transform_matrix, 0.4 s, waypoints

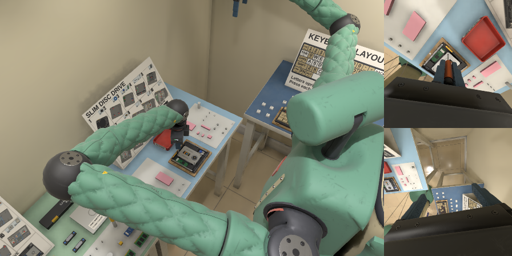R 543 -718 1225, 0 0 -100, 0 -100 0, 110. L 562 -145 900, 0 0 -100, 40 -92 0, 15. Camera 174 535 1978, 27 -57 -78, -90 -44 0
right matrix: 1.000 -0.001 -0.001 0.543 -0.001 -1.000 0.001 -0.718 -0.001 -0.001 -1.000 1.225; gripper: 0.110
left matrix: 0.917 0.398 0.003 0.562 0.398 -0.917 -0.001 -0.145 0.003 0.002 -1.000 0.900; gripper: 0.015

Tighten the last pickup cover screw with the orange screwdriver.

right matrix: 1.000 0.000 -0.001 0.543 0.000 -1.000 0.001 -0.718 -0.001 -0.001 -1.000 1.226
left matrix: 0.943 -0.332 -0.001 0.562 -0.332 -0.943 0.000 -0.145 -0.001 0.000 -1.000 0.898; gripper: 0.009
